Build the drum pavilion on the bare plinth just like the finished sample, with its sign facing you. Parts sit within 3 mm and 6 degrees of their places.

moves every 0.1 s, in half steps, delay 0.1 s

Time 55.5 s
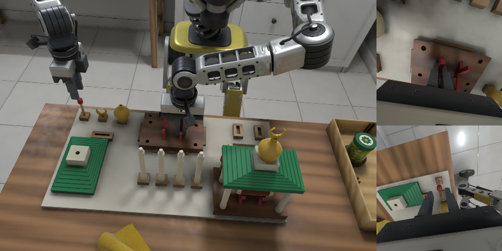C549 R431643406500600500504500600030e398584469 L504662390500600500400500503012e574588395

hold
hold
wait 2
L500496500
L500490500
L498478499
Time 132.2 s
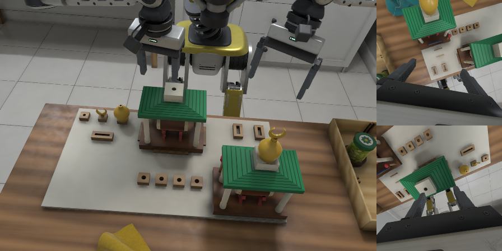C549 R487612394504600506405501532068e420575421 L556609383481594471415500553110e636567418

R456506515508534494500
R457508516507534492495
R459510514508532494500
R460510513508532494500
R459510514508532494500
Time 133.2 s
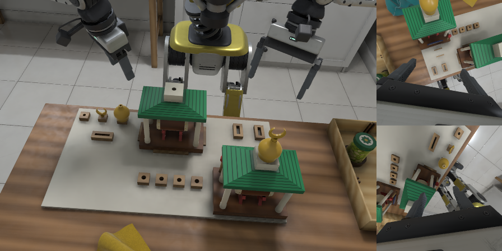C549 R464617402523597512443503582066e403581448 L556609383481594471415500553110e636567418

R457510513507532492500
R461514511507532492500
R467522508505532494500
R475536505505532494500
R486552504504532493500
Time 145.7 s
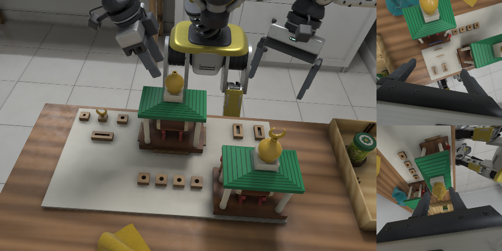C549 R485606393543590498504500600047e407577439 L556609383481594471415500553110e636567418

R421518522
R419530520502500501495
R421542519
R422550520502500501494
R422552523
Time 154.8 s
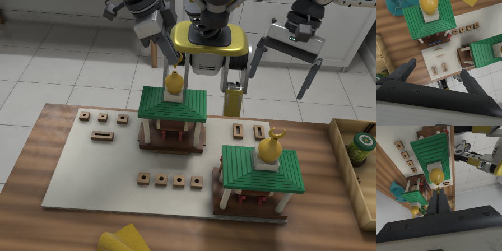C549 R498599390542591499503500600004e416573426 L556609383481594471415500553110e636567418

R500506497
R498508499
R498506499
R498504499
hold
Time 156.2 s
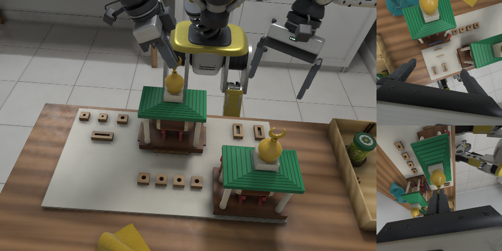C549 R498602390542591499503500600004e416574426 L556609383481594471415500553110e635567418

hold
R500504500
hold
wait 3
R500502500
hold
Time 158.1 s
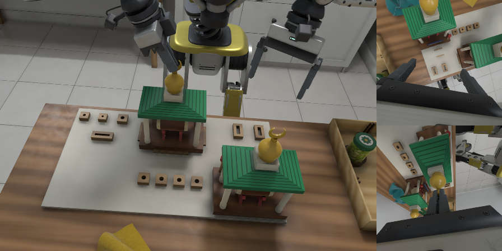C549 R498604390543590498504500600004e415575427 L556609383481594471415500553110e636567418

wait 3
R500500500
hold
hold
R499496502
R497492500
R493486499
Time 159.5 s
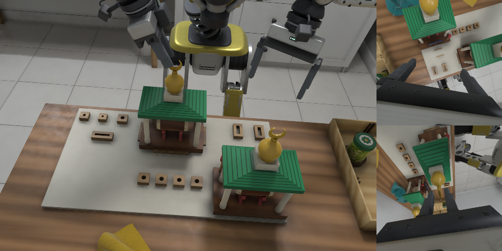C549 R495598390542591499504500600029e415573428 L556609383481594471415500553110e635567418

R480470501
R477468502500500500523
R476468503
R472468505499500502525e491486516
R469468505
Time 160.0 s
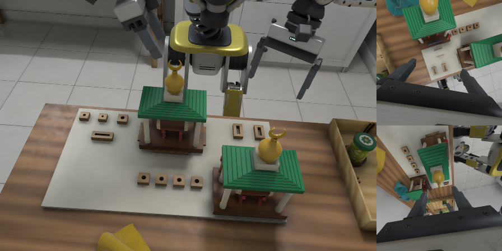C549 R489589391542591499504500600075e413570431 L556609383481594471415500553110e636567418

R469468502500500500517
R473472501
R476476500500500500507
R483482501
R489488501
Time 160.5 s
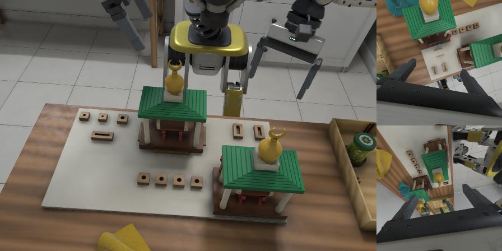C549 R481582392542591498504500600110e411568434 L556609383481594471415500553110e635567418

R494494500
hold
hold
hold
hold
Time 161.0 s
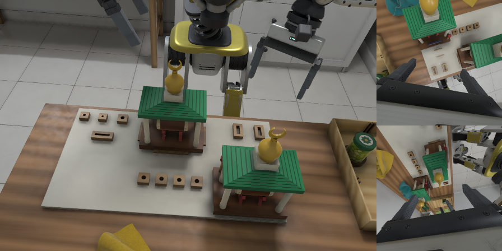C549 R480580392542591498504500600110e411568434 L556609383481594471415500553110e635567418

hold
hold
hold
hold
hold
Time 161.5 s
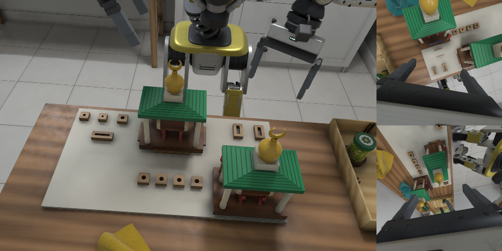C549 R480580392542591498504500600110e411568434 L556609383481594471415500553110e635567418

done
